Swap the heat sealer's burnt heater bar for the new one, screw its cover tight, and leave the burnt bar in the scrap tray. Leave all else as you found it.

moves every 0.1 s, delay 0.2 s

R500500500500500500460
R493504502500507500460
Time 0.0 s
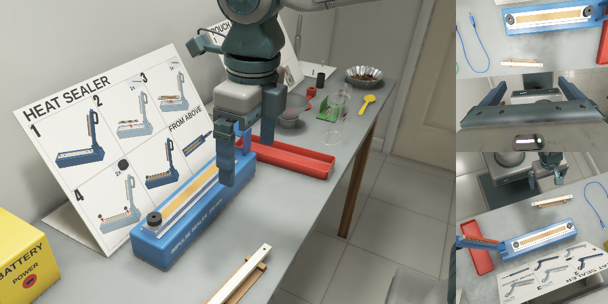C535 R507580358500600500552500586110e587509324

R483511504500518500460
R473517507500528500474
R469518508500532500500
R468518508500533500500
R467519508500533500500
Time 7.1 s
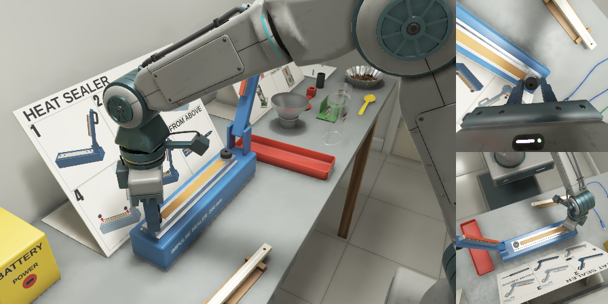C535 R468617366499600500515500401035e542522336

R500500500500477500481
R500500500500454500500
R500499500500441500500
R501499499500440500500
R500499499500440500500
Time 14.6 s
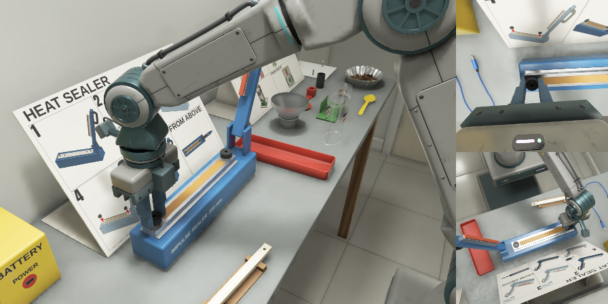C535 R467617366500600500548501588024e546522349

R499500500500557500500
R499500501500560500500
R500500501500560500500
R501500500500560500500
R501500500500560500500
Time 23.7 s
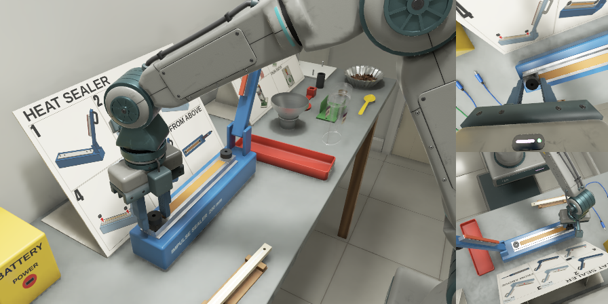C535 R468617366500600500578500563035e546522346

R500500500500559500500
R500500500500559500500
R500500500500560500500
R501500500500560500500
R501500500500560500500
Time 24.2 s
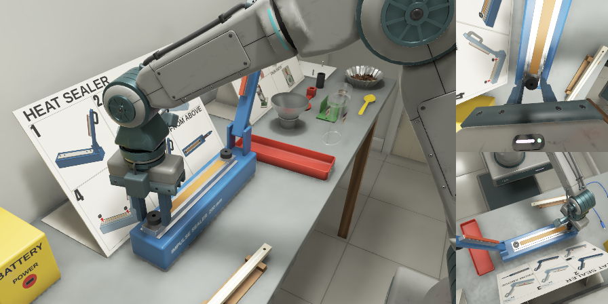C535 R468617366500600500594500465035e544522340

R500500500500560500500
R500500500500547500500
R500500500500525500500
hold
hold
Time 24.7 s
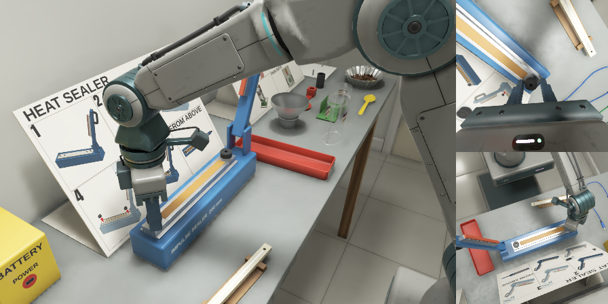C535 R468617366500600500527500404035e542522335

hold
R500500500500476500481
R499500500500453500500
R500500499500441500500
R500500498500440500500
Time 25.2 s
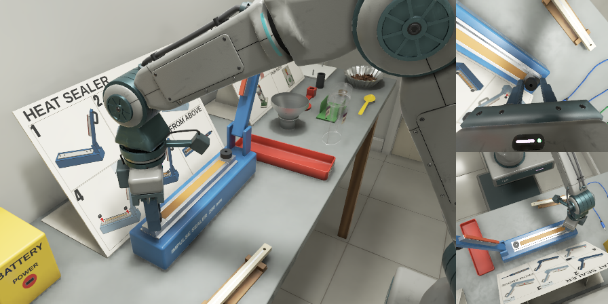C535 R468617366500600500525500403028e542522335

R500500499500440500500e506500514
R501500499500440500500
R501500499499440500500
R501500499499440500500
R501500498500440500500
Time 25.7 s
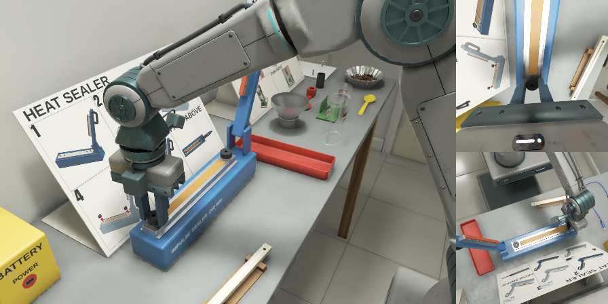C535 R468617367500600500596500471026e544522341

R501500498500440500500
R501500498499440499500
R501500498499443499500
R501500498500463499500
R501500498500488500514
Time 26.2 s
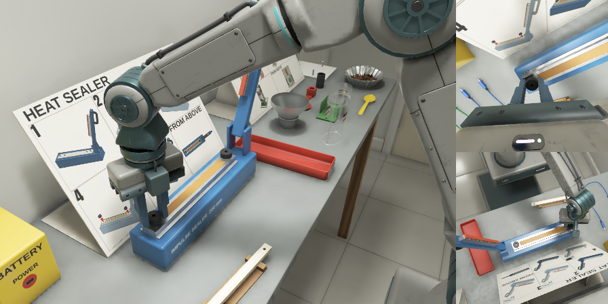C535 R467617366500600500573500568026e546522346

R502500498500520500509
R501500499500544500500
R500499500500557499500
R500500501500560499500
R500500501500560500500
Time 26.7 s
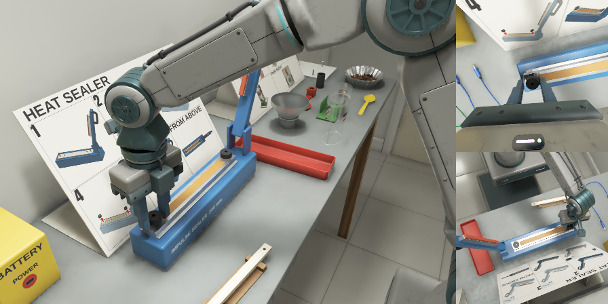C535 R468617366500600500563500577035e546522346

R500500500500560501500
R500500499500560500500
R500500499500560500500
R500500500500559500500
R500500500500559500500e498500493
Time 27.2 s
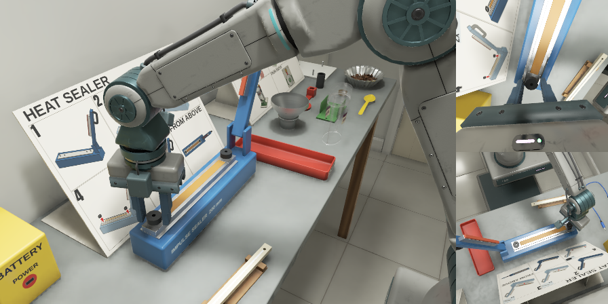C535 R468617366500600500597500474035e544522340

R501500500500560500500
R501500500500556500500
R501500500500537500500
R500500500500511500481
R500500501500479500500
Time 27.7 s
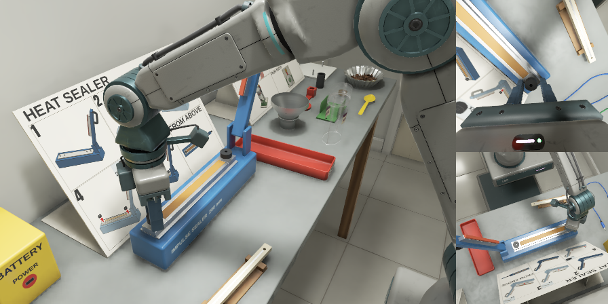C535 R468617366500600500528500404035e542522336

R500500498500455500500
R500500498500442500500
R500500498500439500500
R500500498500439500500
R500500498500439500500
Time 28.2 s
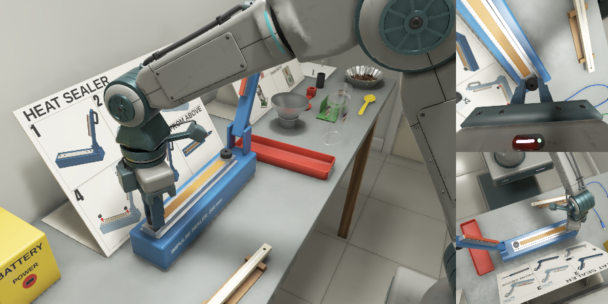C535 R468617367499600500560500420025e543522338

R501499498500439500500
R501499498500439499500
R501499498499439499500
R501500498499439499500
R501500498499439500500
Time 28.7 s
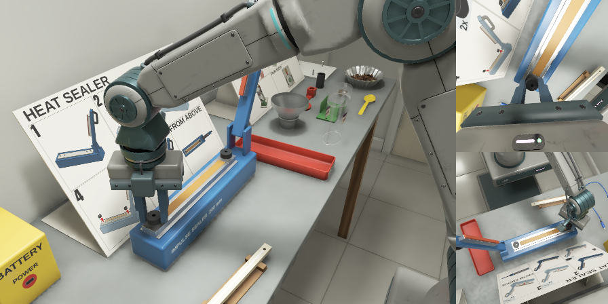C535 R468617367500600500599500512025e545522343

R501499498500442500500e505501514
R501499499500461500500
R501499499500487499514
R501499499500520499510
R500499500500544500500
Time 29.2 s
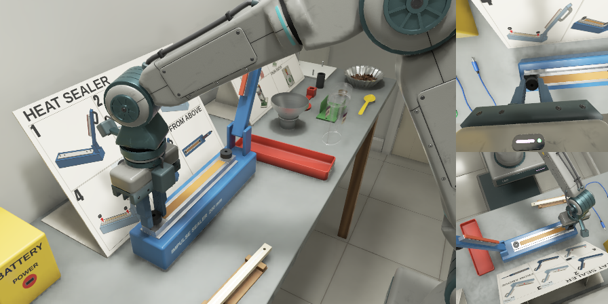C535 R467617366500600500552500585024e547522348

R500500500500556501500
R500500500500559500500
R500500500500560500500
R499500500500560500500
R500500500500560500500
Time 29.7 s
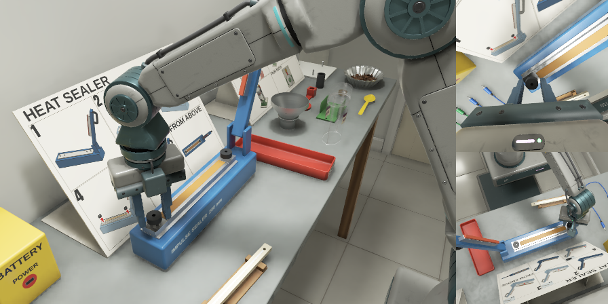C535 R468616366500600500593500536034e545522344

R500500500500560500500
R500500500500560500500
R500500499500559500500
R500500499500559500500
R501500499500556500500
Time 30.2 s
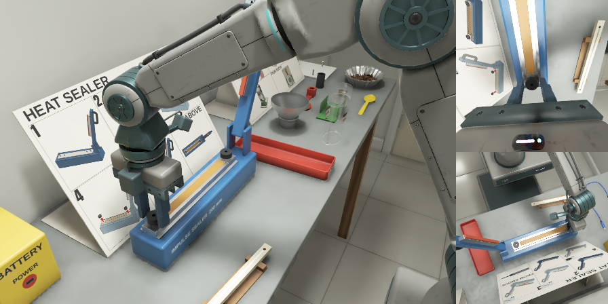C535 R468617366500600500584500446034e543522339

R501500500500537500500
hold
hold
hold
R500500500500477500482
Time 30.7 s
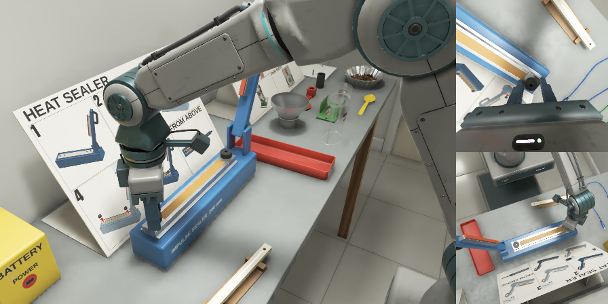C535 R468617366500600500515500401034e542522335

R500500500500454500500
R500500499500441500500
R500500499500440500500e505500514
R500500499500439500500
R500500499500439500490
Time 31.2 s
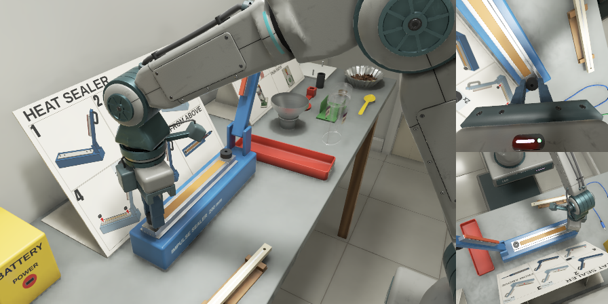C535 R468617367500600500561500421024e543522337

R500500499500440500500
R500500498500441500500
R500500498500440500500
R501500498500440500500
R501500498500440500500
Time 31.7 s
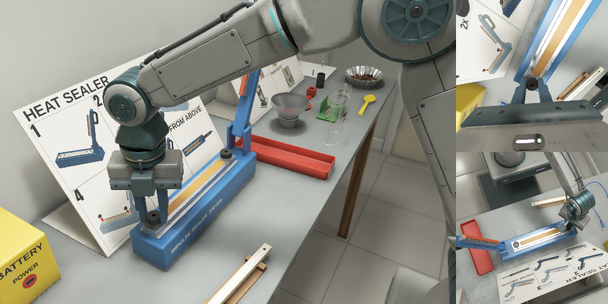C535 R468617367500600500600500503024e545522343

R501500498500444500500
R501500498500463500500
R501500498499488500515
R501500498499520500510
R501500498500545500500
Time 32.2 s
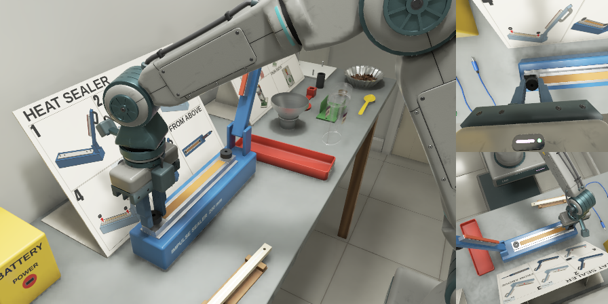C535 R467617366500600500549500587024e546522348

R500500500500558500500
R500500500500560500500
R500500501500560500500
R500499500500560500500
R500499500500560500500
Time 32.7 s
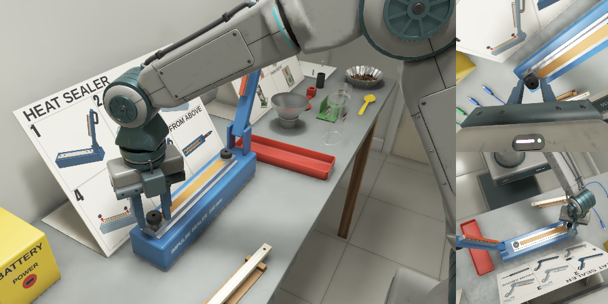C535 R468617366500600499589500546034e545522344

R500499500500559500500e498499493
R500500500500559500500
R500500501500560500500
R500501500500560500500
R500500500500556500500
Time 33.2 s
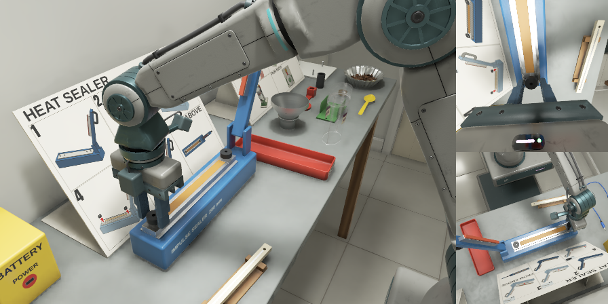C535 R468616366500600500584500446034e544521339

R501500500500536500500
R500500500500512500482
R500500500501482500500
R500500499500460500500
R500500499500448500500
